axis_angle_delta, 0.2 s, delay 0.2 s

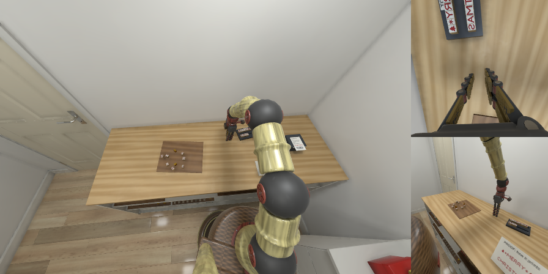R 670 200 923, 0 0 -100, -89 -45 0, 28. Base. Camera 49 213 1833, 53 14 -84, 26 -96 0

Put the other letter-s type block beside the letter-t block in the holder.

position: -6.3 10.1 0.0; rotation: 0.14 0.09 -0.99 2.9
base: 0.0 0.0 0.0
